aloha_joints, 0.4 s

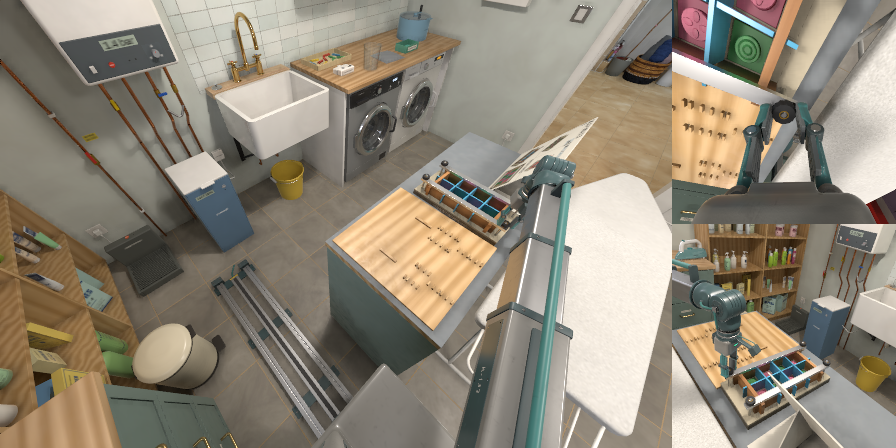R joints -15 94 159 159 0 -94 170, 800 204 948, 0 0 -100, 43 -90 0, 29. Torso joints 630. Base. Camera 6 225 1613, 42 45 -79, 73 -68 0
[-0.266, 1.642, 0.159, 0.159, -0.002, -1.639, 2.965, 0.30, 0.630, 0.000, 0.000, 0.000]

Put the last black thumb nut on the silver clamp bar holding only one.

[-0.264, 1.639, 0.160, 0.160, 0.005, -1.642, 2.934, 0.46, 0.630, 0.000, 0.000, 0.000]
